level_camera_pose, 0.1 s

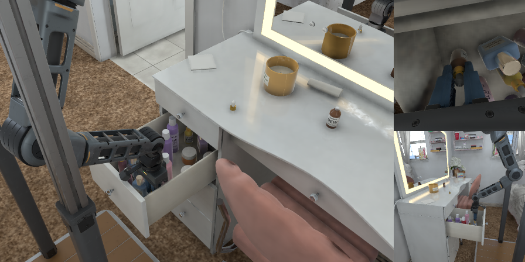R -123 1015 780, 0 100 0, -69 0 72, 18. Camera 1097, 1 69 72, 100 -2 0
R469754445500600500431500572018

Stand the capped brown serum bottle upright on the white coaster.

R469751445500600500431500572014
